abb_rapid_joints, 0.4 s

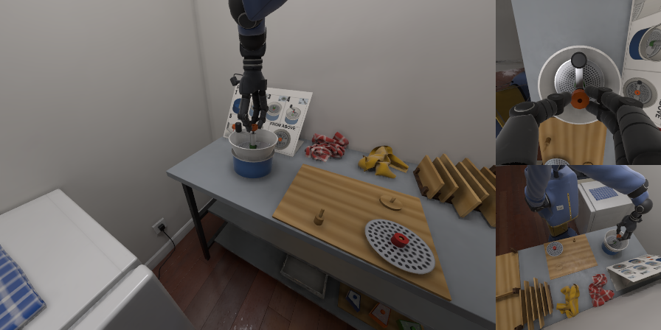R joints 147 -4 -131 91 -44 57 -153, 713 158 196, -1 -2 -100, 94 -34 0, 22, tips 0 -23 176, 15 20 178, -15 24 178. Torso joints 455. Base. Head 15 35. Camera 140 22 428, 79 21 -58, 26 -97 0
MoveAbsJ [147.3,-3.8,-130.8,90.9,-44.1,56.8,-153.3], vmax, fine, tool0;
g_MoveTo 22.0;
Set_thumb [0.0,-22.6,175.9];
Set_index [15.2,20.1,178.1];
Set_middle [-15.2,23.5,177.9];
Set_torso [455.0];
Set_base [0.0,0.0,0.0];
Set_head [15.0,35.1];

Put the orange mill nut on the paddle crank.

MoveAbsJ [147.2,-3.8,-130.8,91.0,-44.1,56.6,-153.1], vmax, fine, tool0;
g_MoveTo 7.4;
Set_thumb [0.0,-2.8,167.9];
Set_index [15.2,6.1,173.4];
Set_middle [-15.2,5.5,171.9];
Set_base [-0.1,0.0,0.0];
